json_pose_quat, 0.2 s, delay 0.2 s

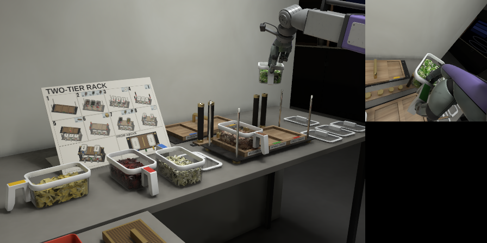R 741 177 1102, 7 16 -99, 91 -41 0, 50, tips 15 15 122, 23 79 123, 6 80 123, -8 29 64, -17 31 57. Base. Camera -548 808 1274, 94 -20 -27, -21 -98 0
{"arm": {"position": [0.741, 0.177, 1.102], "rotation": [0.046, -0.836, -0.543, -0.072], "gripper": 0.050, "thumb": [0.015, 0.015, 0.122], "index": [0.023, 0.079, 0.123], "middle": [0.006, 0.080, 0.123], "ring": [-0.008, 0.029, 0.064], "little": [-0.017, 0.031, 0.057]}, "base": [0.000, 0.000, 0.000]}

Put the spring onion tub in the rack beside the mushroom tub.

{"arm": {"position": [0.742, 0.175, 1.102], "rotation": [0.043, -0.835, -0.543, -0.076], "gripper": 0.035, "thumb": [0.018, 0.053, 0.109], "index": [0.022, 0.057, 0.119], "middle": [0.005, 0.059, 0.117], "little": [-0.017, 0.031, 0.058]}, "base": [-0.010, 0.005, 0.000]}
